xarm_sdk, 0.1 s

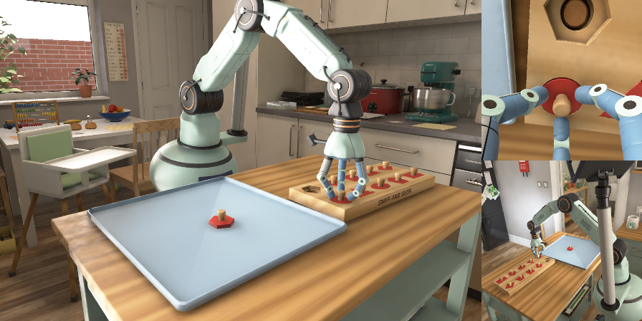R 558 29 935, 0 0 -100, 39 92 0, 33, tips 0 -25 146, 21 12 147, -22 12 146. Base. Camera 1022 -637 1224, -76 59 -26, 61 79 0
arm.set_servo_cartesian([558.0, 29.4, 934.6, 179.9, 0.0, 157.3])
arm.set_gripper_position(200)
arm.move_thumb(0.0, -24.7, 146.5)
arm.move_index(21.2, 12.3, 146.7)
arm.move_middle(-21.6, 12.3, 146.4)
base.move(0.0, 0.0, 0.0)

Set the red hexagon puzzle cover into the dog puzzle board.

arm.set_servo_cartesian([558.0, 29.4, 939.6, 179.9, 0.0, 157.3])
arm.set_gripper_position(198)
arm.move_thumb(0.0, -25.2, 146.3)
arm.move_index(21.4, 13.0, 146.9)
arm.move_middle(-21.9, 12.7, 146.6)
